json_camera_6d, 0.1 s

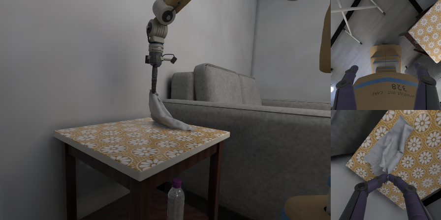R -48 -86 734, -7 99 13, 3 13 -99, 0, tips 0 -4 146, 0 9 148. L 101 -276 85, -3 99 11, -9 -11 99, 126, tips 0 75 146, 0 -74 147. Camera 650, 3 -99 -11
{"right": {"position": [-0.048, -0.086, 0.734], "rotation": [0.997, 0.060, 0.042, 0.034, 0.132, -0.991], "gripper": 0.000, "thumb": [0.000, -0.004, 0.146], "index": [0.000, 0.009, 0.148]}, "left": {"position": [0.101, -0.276, 0.085], "rotation": [-0.996, -0.020, -0.092, -0.089, -0.115, 0.989], "gripper": 0.126, "thumb": [0.000, 0.075, 0.146], "index": [0.000, -0.074, 0.147]}}

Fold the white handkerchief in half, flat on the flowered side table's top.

{"right": {"position": [-0.055, -0.091, 0.722], "rotation": [0.997, 0.060, 0.042, 0.034, 0.129, -0.991], "gripper": 0.000, "thumb": [0.000, 0.011, 0.138], "index": [0.000, -0.019, 0.133]}, "left": {"position": [0.101, -0.276, 0.085], "rotation": [-0.996, -0.020, -0.092, -0.089, -0.115, 0.989], "gripper": 0.126, "thumb": [0.000, 0.075, 0.146], "index": [0.000, -0.074, 0.147]}}
